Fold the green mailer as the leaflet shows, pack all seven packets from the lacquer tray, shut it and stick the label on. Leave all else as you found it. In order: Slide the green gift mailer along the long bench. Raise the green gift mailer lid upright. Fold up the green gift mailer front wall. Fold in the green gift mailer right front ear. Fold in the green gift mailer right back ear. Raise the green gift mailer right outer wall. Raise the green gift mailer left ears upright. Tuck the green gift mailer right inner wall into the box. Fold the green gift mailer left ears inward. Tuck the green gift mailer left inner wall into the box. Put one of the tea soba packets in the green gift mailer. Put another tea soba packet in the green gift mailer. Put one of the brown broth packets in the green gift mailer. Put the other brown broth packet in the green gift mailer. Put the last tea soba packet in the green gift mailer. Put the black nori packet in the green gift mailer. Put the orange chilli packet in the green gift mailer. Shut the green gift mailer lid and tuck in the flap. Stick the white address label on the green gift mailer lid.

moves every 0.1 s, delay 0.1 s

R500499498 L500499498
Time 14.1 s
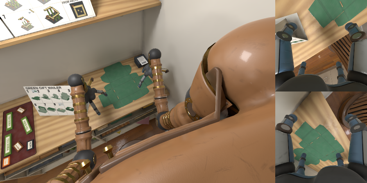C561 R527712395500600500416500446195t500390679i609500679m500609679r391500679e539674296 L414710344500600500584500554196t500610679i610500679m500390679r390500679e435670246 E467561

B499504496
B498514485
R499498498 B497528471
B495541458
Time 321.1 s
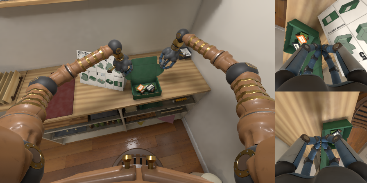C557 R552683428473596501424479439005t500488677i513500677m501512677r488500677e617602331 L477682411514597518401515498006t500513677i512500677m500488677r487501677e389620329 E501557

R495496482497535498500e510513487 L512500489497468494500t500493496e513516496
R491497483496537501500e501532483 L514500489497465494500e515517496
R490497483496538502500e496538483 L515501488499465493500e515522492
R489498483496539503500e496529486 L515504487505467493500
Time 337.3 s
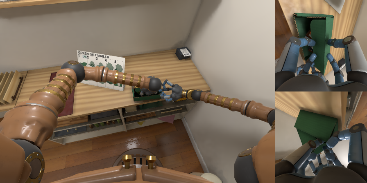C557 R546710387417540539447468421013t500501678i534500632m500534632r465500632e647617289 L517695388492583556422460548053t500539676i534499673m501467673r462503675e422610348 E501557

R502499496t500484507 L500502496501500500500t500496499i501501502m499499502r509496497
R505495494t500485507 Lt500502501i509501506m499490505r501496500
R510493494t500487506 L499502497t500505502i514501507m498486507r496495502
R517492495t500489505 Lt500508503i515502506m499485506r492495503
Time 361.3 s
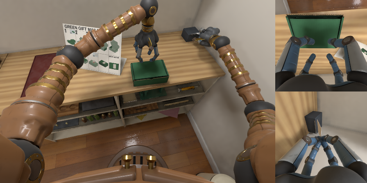C557 R625636469506536593564427524002t500489679i512500679m501511679r489500680e634625300 L512633403500600501441501419069t500544679i544500679m500456678r456500679e424593353 E501557

hold
R499499499r513500493
hold
R497498492 Lt500495499i496500500m500503500r504500500
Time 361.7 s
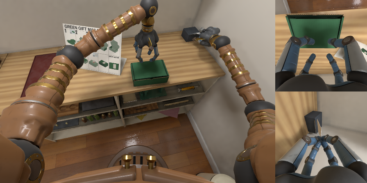C557 R625636469506536593564427524002t500489679i512500679m501511679r490500680e634625300 L512633403500600501441501419069t500544679i544500679m500456678r456500679e424593353 E501557

R491496474e503511483 L499500500t500489499i491500500m500509500r509500500e501496501
R486495454500501500500e504522468 L498500501t500487500i488500500m500511500r512500500e499492502
R482494438500502500500t500507496i488500494r514500492e500532456 L498500501t500489500i488500500m500511500r512500500e499490502
R476495432t500508496i487500493m500489494r515500491e494537452 L498501502t500489500i487500500m500512500r512500500e500491502
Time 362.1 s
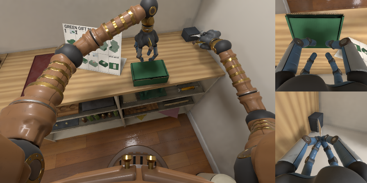C557 R621635455507536593564427523002t500489679i512500679m501511679r490500680e635630291 L511634403500600501441501419049t500533679i535500679m500465679r465500679e423591354 E501557

R470497436501501500500t500509495i486500492m500488493r516500490e487536456 L498502503t500495500i494500500m500510500r505500500e500491502
R465501443500502500500e481534463 L498502503499500499500t500496500i495500500m500505500r506500500e501491502
R461500445e475532467 L499502502i496500499m500502499r503500499e501491502
R458499445500501500500e471531468 L499500502t500494497i490500496m500507496r510500496e501492502
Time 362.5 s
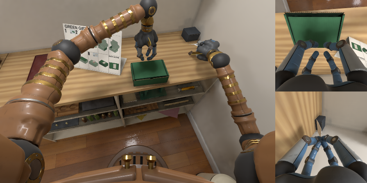C557 R606634425509535593565427521002t500489679i511500679m501511679r490500680e627650268 L511635405500600500441500419030t500524679i525500679m500475679r475500679e422586355 E501557

R456498446500501500500e468530470 Lt500499500i499500500m500501500r501500500
R454499449r516501490e464528474 Lm500500501
R451501454499502500500e463526478 Lr497500502
R447502460e461522485
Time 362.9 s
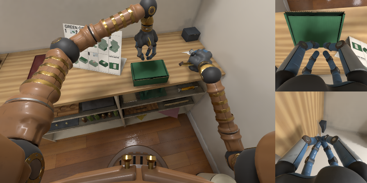C557 R586634404511534593565427520002t500489679i511500679m501511679r490500680e611663254 L511635406500600500441500419028t500523679i523500679m500476678r476500679e422585355 E501557

R441503470500501500500e459520494
R435505478500501500500e457518502
R428506482e454516508
R425506482499501500500i486500492e450514509
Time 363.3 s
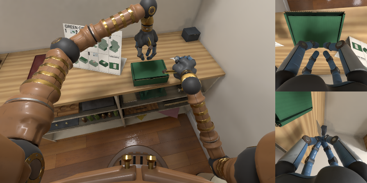C557 R559636393512534593565426518002t500489679i511500679m501511679r490500680e594671253 L511635406500600500441500419028t500523679i523500679m500476679r476500679e422585355 E501557

R425507482500502500500m500489494e448513507
R431507483t500508496i487500493m500490495r515501492e450511504
R443507486t500506497i489500494m500493496r512501493e456508500
R459505489
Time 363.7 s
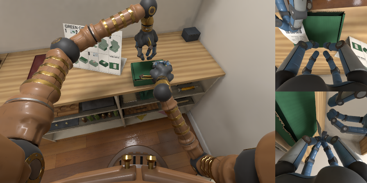C557 R531639386514534593565426517002t500489679i511500679m501511679r490500680e574675255 L512635406501600500441500419028t500523679i523500679m500476679r476500679e423585355 E501557

R479502493i490500495
hold
R501500499500500501500 L501500499
Ri490500494
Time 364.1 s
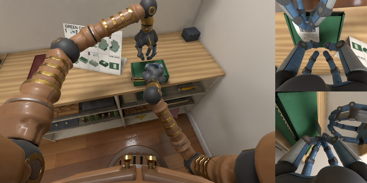C557 R525640385514534593566427517003t500489679i511500680m501511679r490500680e571675255 L512635406501600500441500419028t500523679i523500679m500476679r476500679e423585355 E501557

hold
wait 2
R500500500
R500501500
hold
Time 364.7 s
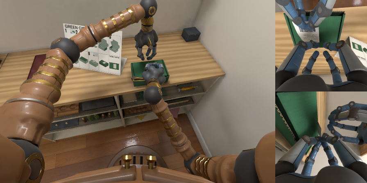C557 R525640385514534593566427517002t500489679i511500679m501511679r490500680e571675255 L512635406501600500441500419028t500523679i523500679m500476679r476500679e423585355 E501557

hold
R500501499r513501493 L501500499
R500507501501500500500m501492496 L509506498
R500514502 L518513498
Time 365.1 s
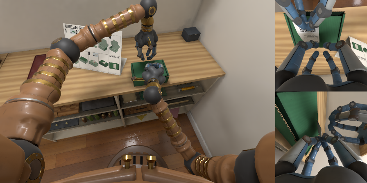C557 R525641385514534593566427517002t500489679i511500679m501511679r490501680e573675255 L512636406501600500441500419028t500523679i523500679m500476679r476500679e424586355 E501557

R501515502501500500500 L523518498
R500513500 L523521498
R499510499 L516526498e514509499
R499507499 L508528498
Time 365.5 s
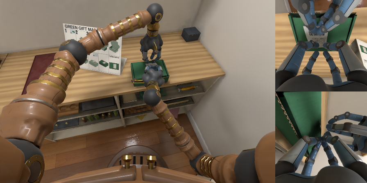C557 R525647386514533593566427516003t500489679i512500679m501512679r490501680e579674255 L522644405500600499441500419028t500523679i523500679m500476679r476500679e432590355 E501557

R499503499 L501524498
L500518498
Ri489500494m500491495 L499511498t500502501
Rt500507496i487500493m499489494r513500493 L500509498t500504502
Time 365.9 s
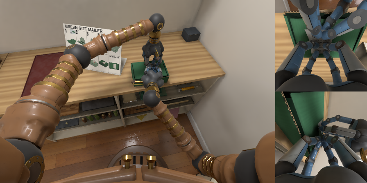C557 R525649387514533593566427516003t500489679i512500680m502512680r490500680e580674256 L523653406501600500441500419024t500520677i521500678m500476679r476500679e433593355 E501557

Rt500508495i486500492m499488493r514500491 Lt500506503i504501502
Rt500509495r515500491 Lt500507503
Lt500508504i505501502
Ri486500492 Lt500508504i506501502
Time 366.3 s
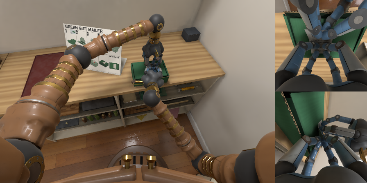C557 R525649387514533593566427516003t500489679i512500680m502512680r490500680e580674256 L523653406501600500441500419024t500520676i521500677m500476679r477500679e433593355 E501557

Lt500509505i506500503
Lt500510505i507500503
Rt500506497i489500494m499491495r511500494 Lt500511506
R500498499t500502499i496500498m500497498r504500498 Lt500512506i508501504
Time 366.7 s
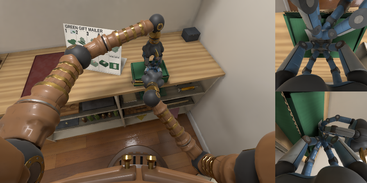C557 R525649387514533593566427516003t500489679i512500680m502512680r490500680e580674256 L523653406500600500441500419024t500520677i521500677m500476678r477500679e433593355 E501557

R500497499t500499500i501500500m500501500r499500500 L499509497
R500496498t500499500i501500500m500501500 Lt500513506i508501504r499499500
R500496496t500498500i502500500m500502500r498501500 Lt500514506i509500504
R501498491t500499499i502500499m500502499r497502499 Li509500504
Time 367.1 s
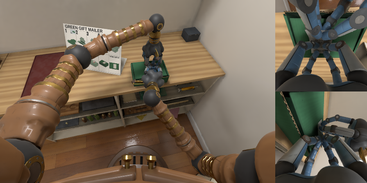C557 R525648386514533593566427517008t500486680i514500680m502514680r489498680e580674256 L523653406501600499441500419025t500521677i522500678m500476679r477500679e433593355 E501557

R503499485t500496498i505500499m499505499r493503499 Lt500514506r499500501
R504499482t500492498i508500499m499508499r489503499 Lt500513506
R504500480t500491499m498507500r491503500e520495497 Li505500502m500499501
R501501478t500496497r494503500e519495496 Li503497502
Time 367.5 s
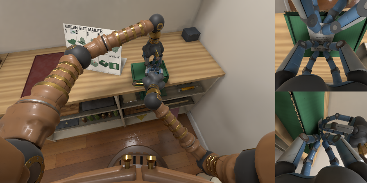C557 R527648381514533593566427516024t500476680i519500679m501519679r480499679e589672256 L523653405501600499441500419031t500527680i527503680m500477678r477500678e433593355 E501557

R502500477r498501500e519495497 Lt500507503i501497501
R502500474t500506496i499500499m500499499r501500499e521494499 L498510500t500504502i499498500
R502499474t500512495i494500497m500494497r507500497e524492503 Lt500501501i498499500
R501498481t500516494i490500495m500490495r511500495e517493504 Lt500499501i497499499
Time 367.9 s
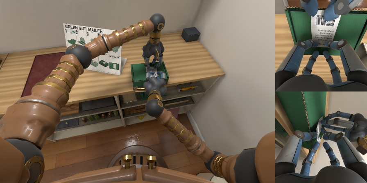C557 R528649372514532594566427515035t500467681i521500678m500521678r478500678e599669256 L523652405500600498441498419037t500532682i528500681m500476679r476500679e434593355 E501557

Rt500517494i489500495m500489495r511500495 L498510501t500497500i497500499
R500499496 Lt500497500i497500499
R500499496 Lt500496499i498501499
Rt500504499i510500505m500510505r490500505 Lt500495499
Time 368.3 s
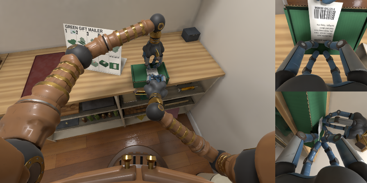C557 R528649370514532594566427515017t500475679i512500674m500512674r488500674e600668256 L523653405499600497441498419034t500529682i525499680m500476679r476500679e434593355 E501557

Lt500495498
Lt500494498
Lt500495498r499500500
Rt500499500 Lr499500500
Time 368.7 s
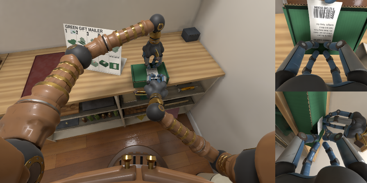C557 R528648369514533593566427516023t500479679i521500679m500521679r479500679e600668256 L523653406500600499441499419028t500524679i524500679m501477678r477501678e433593356 E501557

Lt500498499m498498501
Li500499500r499498501
hold
Lm497496502
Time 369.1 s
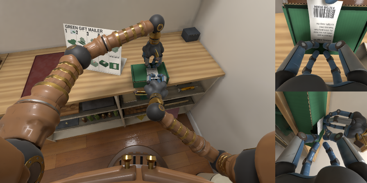C557 R528648369514533593566427516024t500478679i521500679m500522679r479500679e600668256 L523653406501600500441500419025t500522678i524501679m501478678r477502678e433594355 E501557

Lt500501500r499497502
Rt500498500i502500500m500502500r498500500 Li500498500
R498502498499500500500i503500500m500503500r497500500 Lm497495502
R497504496497500500500 Lt500501500i500498500r498497502
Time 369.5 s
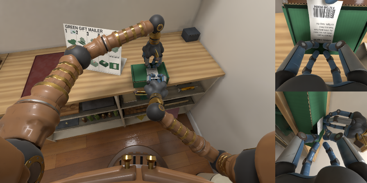C557 R528648369514533593566427516025t500477679i522500679m500522679r478500679e600668256 L523653406501600500441501419025t500522678i524501679m501478678r477501678e432594355 E501557

R496504497496499499500 Lt500502501m497495503r497496503
R496502500496499499500 Lm497495503
R497501505497500500500 Lm497494503
R498501509 Li500501500r496496503
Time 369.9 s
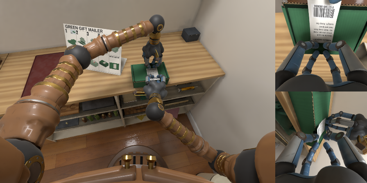C557 R527650369513537592565427520029t500476679i524500679m500525679r476500679e598669257 L523653406500600501441501419026t500523678i524499679m501478678r478501678e432594355 E501557

R498500510t500499501 Lr496495503
R498500509 Lm496493503r495495503
R499500505500500500500 Lt500502501
Lr494495503
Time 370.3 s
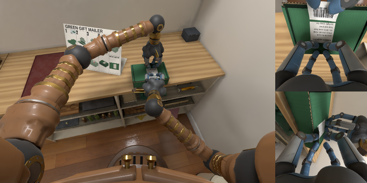C557 R526651373514539591565427521030t500475679i524500679m500525679r476500679e593671257 L523653406500600501441501419026t500523678i524500679m500477678r478501678e433593355 E501557

Lm496493503
hold
Lm497492503r494494503
Lr493494503
hold
R499500501 Lt500503501m497492504
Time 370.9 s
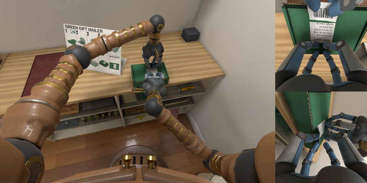C557 R526651373514539591565427521030t500475679i524500679m500525679r476500679e593671257 L523653406500600501441501419027t500523679i524500679m500477678r477501678e433593355 E501557

hold
Lr493494504
Lr492494504
Lt500502502
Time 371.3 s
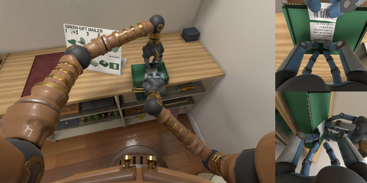C557 R526651374514539591565427521030t500475679i524500679m500525679r476500679e592671257 L523653406500600501441501419028t500524679i524500679m499477678r477501678e433594355 E501557

Rt500505500i496500500m500495500r504500500 Lm498491504
R499499501499500499500t500506500i495500500r505500500 Lr492493504
R499499502498500499500t500506500m500494500r505500500 Lr492494504
R499499502t500506500i495500500m500494500r505500500 Lm499491504
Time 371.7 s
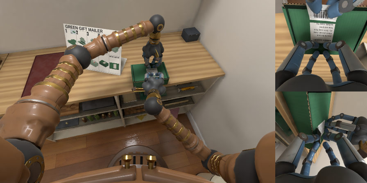C557 R526650374514540591565427522021t500480679i521500679m500521679r479500679e591671257 L523653406500600500441500419028t500524679i524500679m499476679r477500679e433594355 E501557

R500500502t500506500i495500500m500494500r505500500
R500501501t500506500i495500500m500494500r505500500 Lt500503501
R500502501t500506500i494500500m500494500r506500500
R500502500t500501499i497500500m500499499r506500500
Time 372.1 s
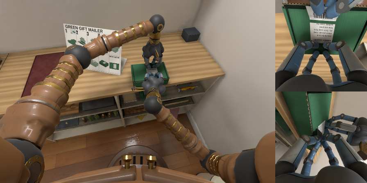C557 R526651375514540590565427523009t500487680i516500680m501515681r485500679e590672258 L523653406500600500441501419028t500524679i524500679m499476679r477499679e433593355 E501557

R500502500i500500499r506500499 Lm500491504r491495504
Rr507500499
Rt500503499i496500498m499495498r504500498
Rt500506497i490500496m499490496r508500495 Lt500502500
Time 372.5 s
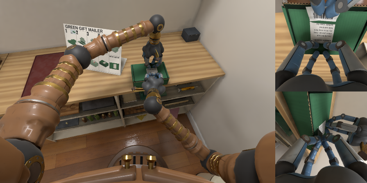C557 R526651375514540590565427522009t500487679i516500679m501515679r489500680e590671257 L523653406500600501441501419029t500524679i524500679m499476679r476499679e433593355 E501557

Rt500509496i486500494m499486494r511500493 Lm501492504r491496503
Rt500509495i487499493m499486492r513500492
Rt500510495i488499493
Rt500509495 Lm502492504r492497504
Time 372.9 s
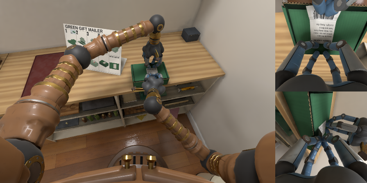C557 R526651374514541590565427523004t500488679i512500678m501512679r489500679e590671257 L523653406500600501441501419030t500525679i524500679m498476679r475499679e432594355 E501557

Lt500500501m503492504
hold
R500499502m499489494 Lm504492504
R500497503
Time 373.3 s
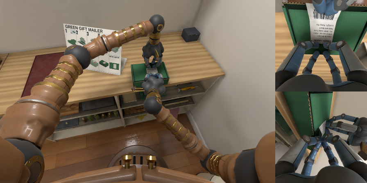C557 R526651375514541590565427523004t500489679i512500678m501512678r489500679e590672258 L523653406500600501441501419030t500524679i524500679m498476679r475499679e432594355 E501557

R500496504 Lr493498503
R500495504 Lm505493503r493499503
R499495504 Lt500501500m506493503
R500496505 Lt500501500
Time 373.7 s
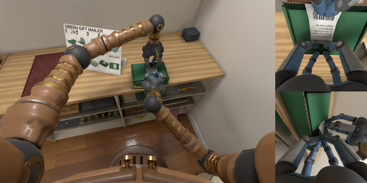C557 R526649375514541590565427523004t500489678i512500678m501512679r489500679e588672258 L523653406501600501441501419030t500524679i524500679m498475679r475498679e432594355 E501557

R500496505 Lt500501500m507493503r494500503
R500501499500500500500 L500500500500500500500t500499500m507494503r494501503
R500504499 Lr494502503
Lm504496502
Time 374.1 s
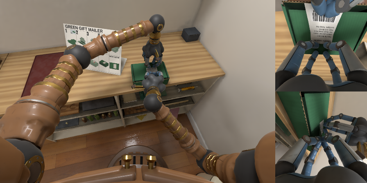C557 R526649375514541590565427523003t500489678i511500678m500512678r489501679e586672257 L523652406500600502441502419032t500524679i524500679m503472681r473499681e432593355 E501557

Lm502498501r498502501
Lm502499501
Lm501500500r500502500
R499500501501500500500t499508496i491499495m500489494 Lm500501500
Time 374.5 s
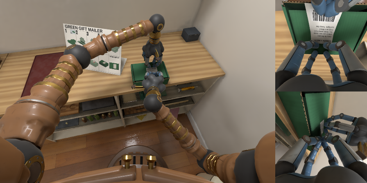C557 R526649375514541590565427523003t500489678i511500678m500512678r489500679e587672257 L523652406500600502441502419032t500524679i524500679m503472681r472499681e432593355 E501557

R499497502503500501500 L499503498m500501499r501502499
R499494503506500501500 L499505499m499502499r502502499
R499492504508500501500 Lm499503499r502501499
R499490503509499501500m500490494 Lm498503499r502500499
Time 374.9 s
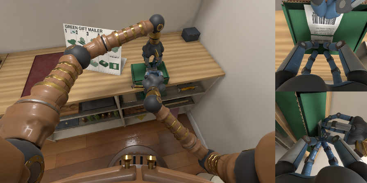C557 R525647377514534593566427517003t500489679i511500678m500512678r489500679e589672257 L523653407501600502441502419031t500524679i524500679m503473680r473501680e432593355 E501557

R499490501509499501500t500507496i492500496m500491495r511499493 Lm497503499r503500499
R498490500508500501500t500508495i491500495m500490494r512499492 Lm497502499
R498492501505500501500t500505497i494500498m500494497r509499495 L499504498r502500500
R499494500503500501500i494500497 Lt500503501
